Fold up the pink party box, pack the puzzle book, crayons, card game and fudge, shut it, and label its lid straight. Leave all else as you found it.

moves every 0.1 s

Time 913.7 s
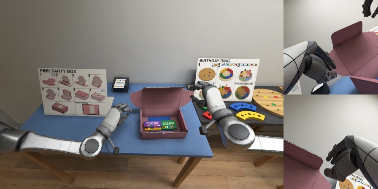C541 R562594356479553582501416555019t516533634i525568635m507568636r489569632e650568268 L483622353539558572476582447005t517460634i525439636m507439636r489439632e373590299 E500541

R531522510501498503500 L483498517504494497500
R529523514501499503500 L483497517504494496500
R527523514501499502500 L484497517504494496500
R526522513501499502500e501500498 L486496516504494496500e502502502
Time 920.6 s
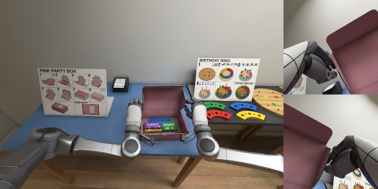C541 R561619362491548587517414548005t517540634i525561636m507561636r489561632e639599272 L499618361511547588503588453005t517460634i525440635m507439636r489439632e407614308 E500541

hold
Li500500501
R498499499 L500499499
R497499499 Le501496503
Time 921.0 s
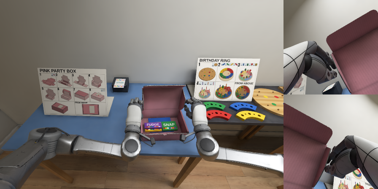C541 R561619362491548587517414548005t517540634i525561636m507561636r489561632e639599272 L499618361511547588504588453004t517460634i525440636m507439636r489439632e407614308 E500541

R496500499 L501499499
R496500498 L501500498i499499500
R497500496 L500501496
R498500495 L500501495i500499499
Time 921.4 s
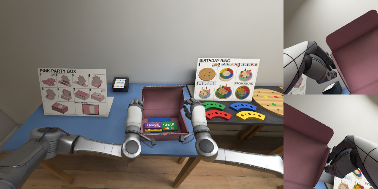C541 R560620362491548587517414548005t517540634i525561636m507561636r489561632e638600272 L499618360511547588503588453005t517460634i524439636m507439636r489439632e407614308 E500541

R499501494 L499501493
R499503492 L499502492
R499504491 L499503491
R499504491i500499499 L499504491
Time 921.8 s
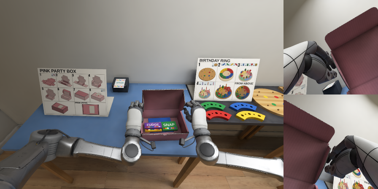C541 R560621359491548588517414548005t517540634i525562636m507561636r489561632e638601270 L499620357511547588503588453005t517460634i525439635m507439636r489439632e407615307 E500541

R499504491e500501499 L499504491
R499505491i500498499 L499505492
R498505492 L500506493
R498504493 L501506493i500501501
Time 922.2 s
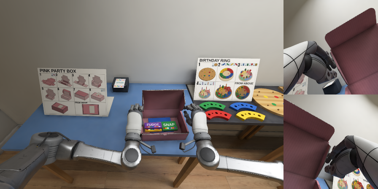C541 R560624355491548587517414548005t517540634i525561635m507561636r489561632e638601269 L499622354511547588504588453005t517460634i525438635m507439636r489439632e408617305 E500541

R499504494 L500505493
R499504494 L499504493e500500499
R499503494 L499504494
R500502495i500499500 L499503496i500501499
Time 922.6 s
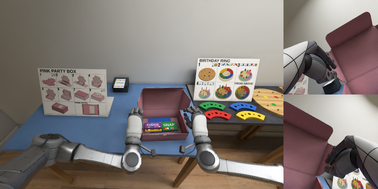C541 R560626353491548588517414548004t517540634i525560635m507561636r489561632e638603267 L499625352511547588503588453005t517460634i525439636m507439636r489439632e408619304 E500541

R500502497 L499502497
R500501498i500501500 L500501497
hold
hold
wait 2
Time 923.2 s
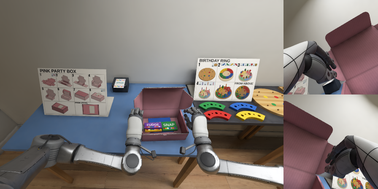C541 R560626353491548587517414548005t517540634i525561635m507561636r489561632e639603267 L500625351511547588503588453004t517460634i525440635m507439636r489439632e408619303 E500541

hold
R498499499
L498499499
hold
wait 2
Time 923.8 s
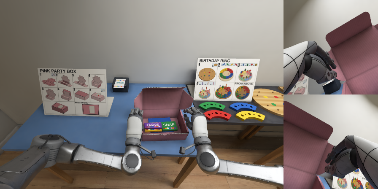C541 R560626353491548587517414548005t517540634i525561635m507561636r489561632e638603267 L499625351511547588503588453004t517460634i525440635m507439636r489439632e408619303 E500541

R502497500 L490495499499503501500t499503500i500496500m500496500r500497500
R506495500 L481491500498506502500t499507500i500493500m500493500r500493500
R508495500 L477490501499508503500t498509500i500490501m500490500r500491500e465475502
R509496500500501500500 L477490501499508503500t498511500i500489501m500489500r500491500e465472501
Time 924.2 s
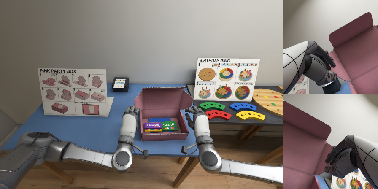C541 R562625353491548587517414549005t517540634i525561635m507561636r489561632e640601266 L493622352516549586497587451017t516466634i525433635m507432635r489432632e398613304 E500541

R510497500 L477490502498508503500t498511500i500489500m500489500r500490500e464470498
R510496499 L476488502498508503500t498511500i500489500m500489500r500489500e464467496
R511496499 L476486502498509503500t498511500i500489500m500490500r500489500e463463495
R512496500 L479485503498510503500t498511500i500489500m500489500r500488500e465460494
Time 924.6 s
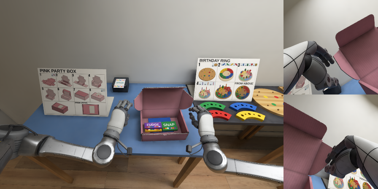C541 R567624353492548587517414548005t517540634i525561635m507561636r489561632e643597264 L484618353524552582487585450045t514480635i525418636m507418636r489419632e382599302 E500541

R513497501 L486484507498510504500t498511500i500489500m500489500r500488500e472460497
R512497502499500500500 L493483511498511504500t498511500i500489500m500489500r500488500e480461500
R511496504 L499483514498511504500t498511500i500489500m500490500r500489500e485463502
R509495506 L502483516498511504500t499507499m500493499e489465503
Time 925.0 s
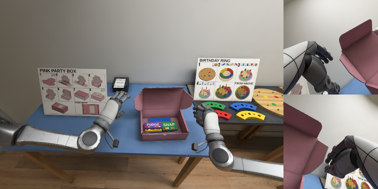C541 R572623355492549587517415549005t517540634i525561635m507561636r489561632e646592263 L481611357533556576473582450074t511494635i525404636m507404636r489403632e373582302 E500541

R508495508 L503482516498511504500e491466503
R508495510 L503482515497511504500m500498500e493468502
R506495511 L503483514497511504500t500501500e495471502
R504495511 L504485513498510504500e497475503
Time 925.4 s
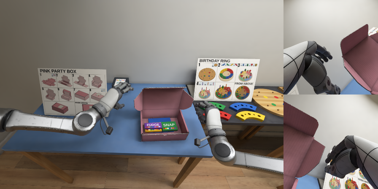C541 R576621359492549587517415549005t517540634i525561635m507561636r489561632e647588263 L483604364541562567460578453081t511497634i525400636m507400635r489400632e370568303 E500541

R501496510 L508487513498509503500
R499496510 L514489512498509503500
R497497509e496500509 L519494509499507502500
R496498507 L521497507499505501500
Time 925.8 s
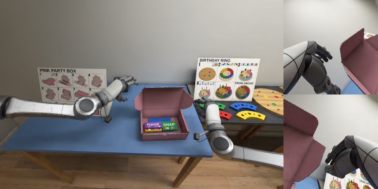C541 R576620364492549587517415549005t517540634i525561635m507561636r489561632e646588266 L489600369546565560451575456082t511498634i525400636m507400635r489400632e372562306 E500541

R494499504 L521498506499503501500
R493498502 L519499504500503501500
L512499501500502501500
hold
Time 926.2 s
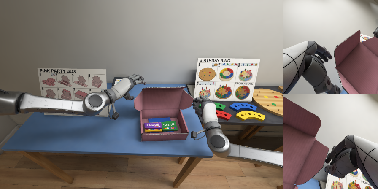C541 R574620366492549587517415549005t517540634i525561635m507561636r489561632e644590268 L497601371547567557447574458082t511498634i525400636m507400635r489400632e378563311 E500541

R499499499
hold
hold
R498500499500499500500 L500501499499501500500
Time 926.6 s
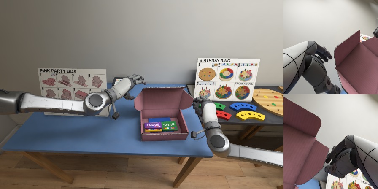C541 R574620366492549587517415549005t517540634i525561635m507561636r489561632e645590268 L497600371547567557447574458082t511498634i525400636m507400635r489400632e378563312 E500541

R496501499 L501501498498502499500e501500501
R495502499501498500500 L502501497498502499500
R494502499 L502501497498502499500
R494500497 L502500498498503499500
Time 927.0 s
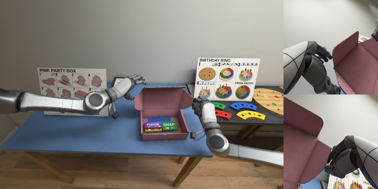C541 R572620366490548587516414549005t517540634i525561635m507561636r489561632e644591268 L498601370550568554447573457082t511498634i525400636m507400635r489400632e378562312 E500541

R494499496 L502501498497503499500
R493499496 L502501498497503499500
R494499495i500499501 L503500498498502499500
R494499495 L505499497
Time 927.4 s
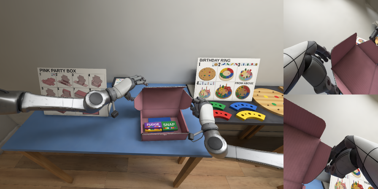C541 R569620364490548587516414549005t517540634i525561635m507561636r489561632e643592268 L499602370553569549446572456082t511498634i525400636m507400635r489400632e378564311 E500541

R494499496 L507498496502499501500
R494499496500501500500 L508498497503498502500
R494499496e496503505 L508499497504497501500
R493498497i500500499 L508499497504497501500t500499500
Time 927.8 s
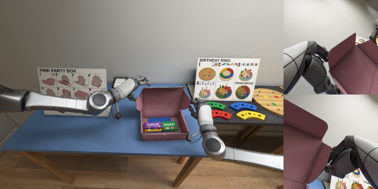C541 R567620363490548587517415549004t517540634i525561636m507561636r489561632e642594269 L502602369550568553446573457082t511498634i525400636m507400635r489400632e381563314 E500541

R492498497 L507500497504497501500
R492499497 L505500498503497501500e510498508
R492499497 L505500498503497501500
R493499498500501500500 L505499497503498501500t500498500
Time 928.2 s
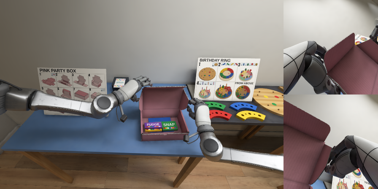C541 R564620362490548587517414549004t517540634i525560635m507561636r489561632e641596270 L505601369547566558447574459082t511499634i525400636m507400635r489400632e385562317 E500541

R493499498 L505499497503499501500
R493499499 L505499496503499501500
R494500499 L505498495504500501500
R494499500i500501501 L504498495504500501500
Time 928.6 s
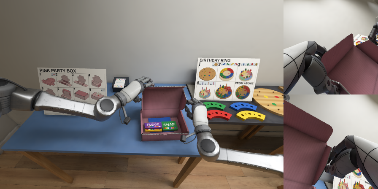C541 R561620362491548587517415549004t517540634i525560635m507561636r489561632e639599272 L507601368545564562446575462083t511499634i525400636m507400635r489400632e387563319 E500541

R494498500 L503498496503500501500
L502498497t501497501
hold
Lt501496501
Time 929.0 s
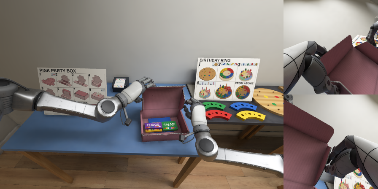C541 R560620362491548587517415549004t517540634i525560636m507561636r489561632e638599272 L508601367544563564445575464083t510499634i525400636m507400635r489400632e388563319 E500541

Lt500497500i500499500
Lt500493500i500502500m500502500r500504500
Lt500492500i500503500
Ri501501500 L500499496t500492501m500502500r500504500
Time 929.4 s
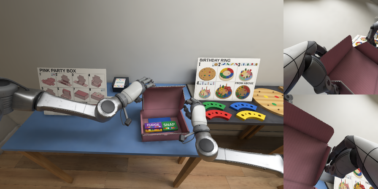C541 R560620362491548587517415549004t517540634i525560636m507561636r489561632e638599272 L508601367544563564445575464079t511497634i525402636m507401635r489404632e388563319 E500541

R499499498 L501500494t500492501i500504500m500503500r500504500
L501501494500499501500t500493500
L501501494t500496500i500502500
R500500499i500502500 L501501494t499499500i500501500
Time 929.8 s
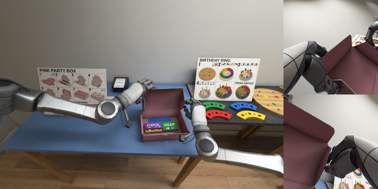C541 R560620362491548587517415549004t517540634i525560635m507561636r489561632e638599272 L508601365543563564444575463074t511493634i525403636m507404635r489407632e388564320 E500541

L501501493501500501500t499501500m500499500
R499501498 L501502493t499501500i501500500
R499501497 L501503493t499501500
R499501496 L501503493500499501500t499500500e503500502
